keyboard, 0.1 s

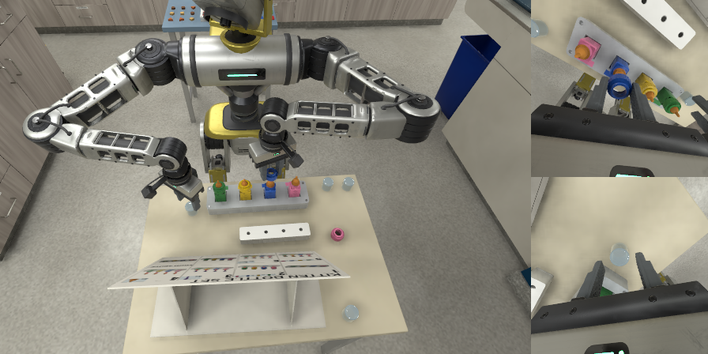R -208 713 433, 0 100 -1, -83 0 55, 50. L 29 633 478, 0 100 0, -91 0 -42, 35. Base. Camera 1614, 2 81 59, 100 -2 0

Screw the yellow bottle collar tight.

L> f9 x9
